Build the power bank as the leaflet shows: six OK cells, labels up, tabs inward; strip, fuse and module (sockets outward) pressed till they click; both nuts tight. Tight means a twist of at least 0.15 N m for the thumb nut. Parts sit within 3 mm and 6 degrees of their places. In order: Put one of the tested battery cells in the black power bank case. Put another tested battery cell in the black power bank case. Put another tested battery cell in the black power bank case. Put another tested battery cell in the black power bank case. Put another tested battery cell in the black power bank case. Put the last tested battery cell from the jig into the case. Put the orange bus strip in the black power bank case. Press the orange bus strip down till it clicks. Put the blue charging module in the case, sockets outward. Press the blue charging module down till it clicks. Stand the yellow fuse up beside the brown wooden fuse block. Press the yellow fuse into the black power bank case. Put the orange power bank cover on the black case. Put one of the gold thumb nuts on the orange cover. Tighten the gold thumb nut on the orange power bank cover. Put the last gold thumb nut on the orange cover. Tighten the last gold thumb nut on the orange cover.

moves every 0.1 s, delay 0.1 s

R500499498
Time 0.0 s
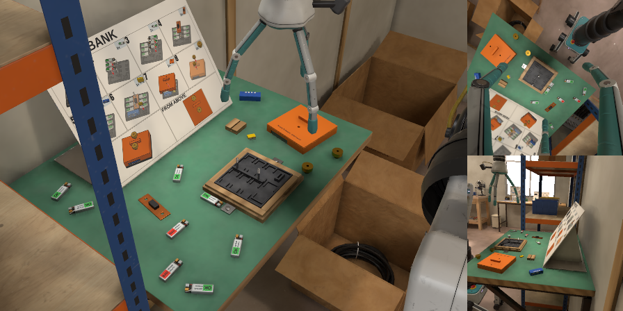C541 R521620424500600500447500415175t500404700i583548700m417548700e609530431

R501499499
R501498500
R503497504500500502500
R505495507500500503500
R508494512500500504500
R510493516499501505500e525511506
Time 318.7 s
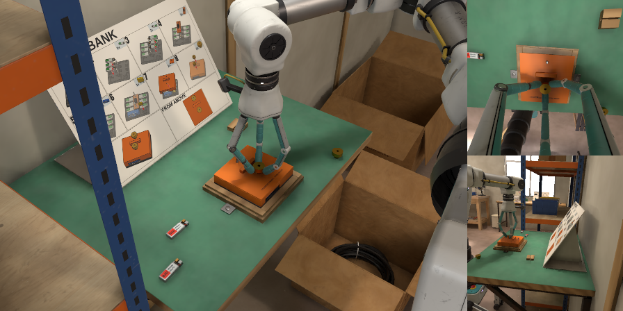C541 R513668432500600500593500537019t500484699i514508699m486509699e591590473

R500499498500558500500e503497500
R500499498500558500500t500507498i489497497m509492497
R500499498501559500500t500505499i492499498m506493498
R500499498500559500500
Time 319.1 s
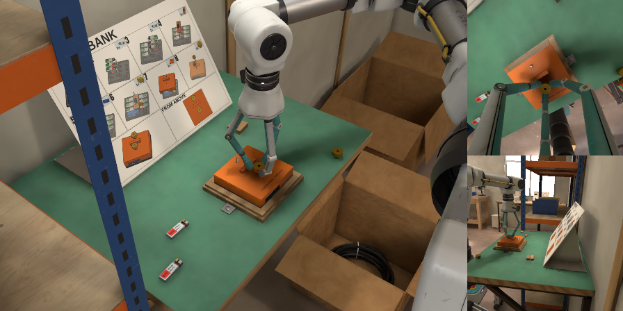C541 R513668432500600500597500475019t500484698i514508699m486508699e592589473

R500499499500559500500t500506498i490498497m507492497
R500499499500558500500t500508497i489496496m509492496e502498500
R500499498500558500500i488495496m511492496
R500499498500558500500t500508498
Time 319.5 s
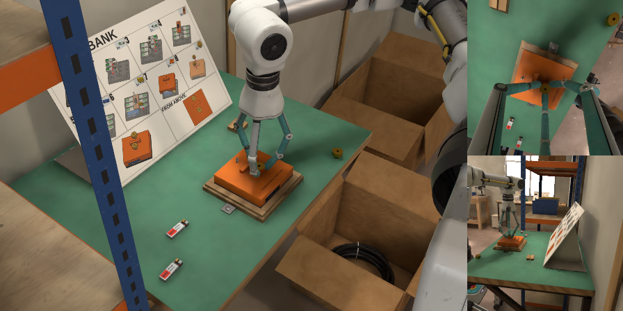C541 R513668432500600500563500422019t500484698i513508699m486508699e592589473

R500499498500559500500
R500499498500559500500i488497496m510491496
R500499498500559500500t500507498i490498497m508492496
R500499498500554500500t500505499i492499498m506493498
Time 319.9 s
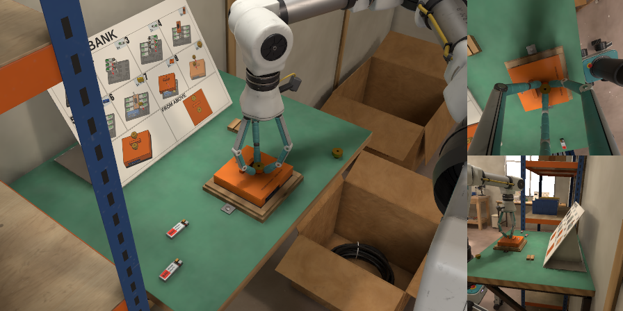C541 R513668432500600500505500400019t500484699i514507699m486508699e592588473

R500499498500545500500i491499497m507493497
R500499498500532500500t500507498i490498497m508493497
R500499498500519500500t500508497i489497497m509493496
Ri490497497
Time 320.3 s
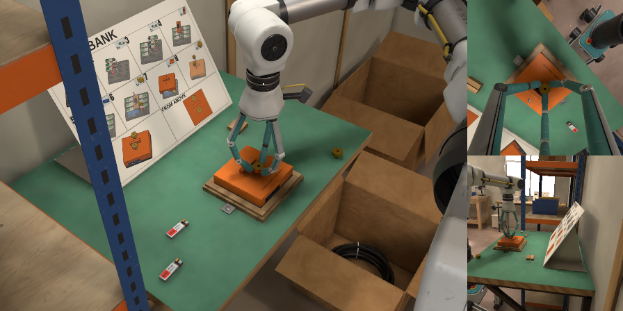C541 R513668432500600500459500409020t500483699i513508698m485508699e591588473

Ri489497497m510492496
Rt500508498
hold
Rt500509497i489496496m511492495
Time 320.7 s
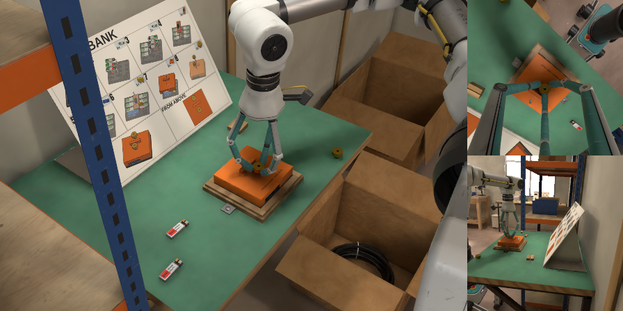C541 R513668432500600500454500411019t500483698i513507699m485508699e591588473

Rt500505499i494498498m506496498
Rt500500499i500501500m500500501
Rt500499500i501501500m499500500
Rt500499500i501501500m499501500
R500499499t500498500i502501500m498501499
Rt500498500i502501500m497501500
Rt500496500i503502500m497502500
Ri504503500m497502500
hold
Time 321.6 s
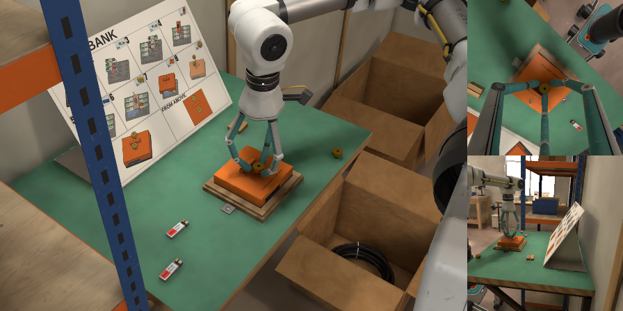C541 R513668432500600500454500411028t500479699i517509699m482510699e591588473

Rt500499501i502502501m498502501
R500498499500495500500t500499501i501501501
R500496499500485500500
R500495499500469500500
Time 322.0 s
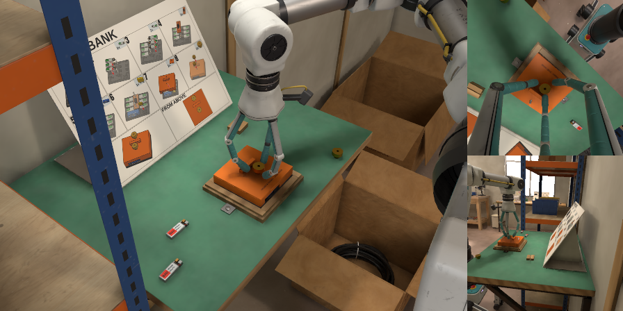C541 R513668432500600500455500411035t500476699i521512700m479512699e592588473

R500495498500453500500
R500496498500441500500
R500497499501435500500
R500498499501432500500
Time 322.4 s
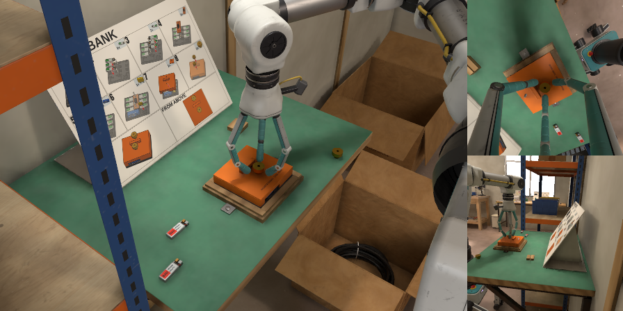C541 R513667432500600499487499401036t500476700i521512700m479512700e592589473

R501498499501431500500
R501499499500431500500
R501499499500431500500
R500499499500431500500
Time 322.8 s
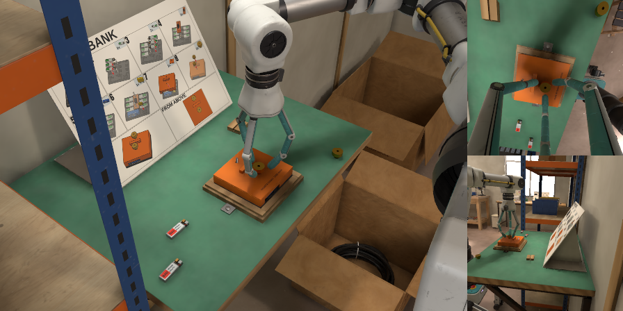C541 R513667432500600500564500423036t500476700i521512700m479512700e591591473

R500499498500431500500e502489499
R500499498500431500500
R500498498500431500500
R501498498500431500500
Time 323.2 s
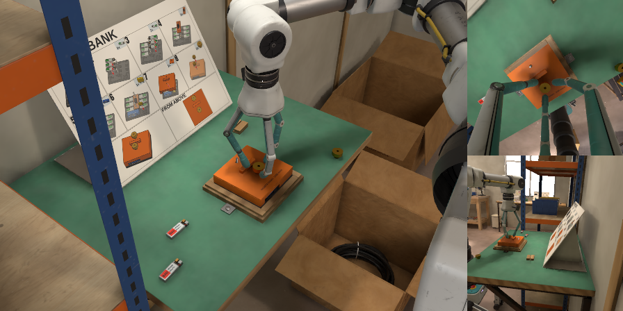C541 R513667432500600500599500487036t500476700i521512700m479512700e591590473

R500499499500431500500e503503501
R500499499500431501500
R500499499500430500500
R500499499500430500500e504503501
